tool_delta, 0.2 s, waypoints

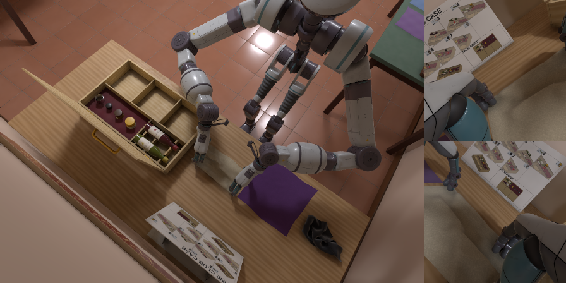R 56 1356 525, 0 100 -1, -31 -1 -95, 60, tips 21 17 154, 30 97 155, 6 98 154. L 249 1357 369, -1 100 -1, 66 2 75, 93, tips 22 -2 153, 30 -115 155, 6 -115 154. Base. Camera 2197, 7 91 40, 100 -8 0

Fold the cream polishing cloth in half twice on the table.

R501501502500500503514t501492500i500505500m500508500 L500500502502499500508t500505500i501494499m499500500 B500500500
